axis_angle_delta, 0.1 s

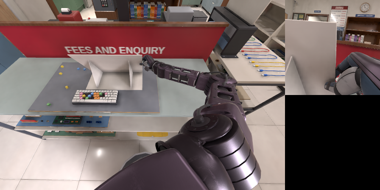R 602 -355 179, 67 32 -67, 72 -49 49, 0, tips 13 34 104, 15 44 105, 5 36 57, -8 34 51, -17 33 46. Base. Head -34 54. Camera 112 -43 624, 49 -32 -81, -55 -83 0

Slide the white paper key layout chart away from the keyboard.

position: -1.4 -1.9 0.1; rotation: 0.56 -0.66 0.49 0.1; thumb: 0.2 1.8 -0.8; index: 0.2 -1.7 -0.8; middle: 0.0 0.0 -0.2; ring: 0.0 0.0 -0.2; little: 0.0 0.0 -0.1
base: 0.0 0.0 0.0
